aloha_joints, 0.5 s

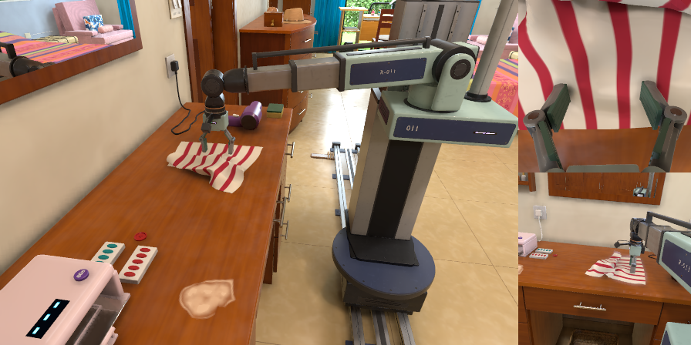R joints 79 85 118 112 0 -85 -80, 179 -675 8, 0 0 -100, 1 -100 0, 79. Torso joints 587. Base. Camera 1110 -388 505, -85 -13 -52, -16 99 1
[1.383, 1.481, 0.118, 0.112, 0.002, -1.480, -1.389, 0.82, 0.587, 0.000, 0.000, 0.000]

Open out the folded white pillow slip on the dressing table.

[1.370, 1.476, 0.113, 0.108, 0.002, -1.473, -1.638, 0.81, 0.587, 0.000, 0.000, 0.000]
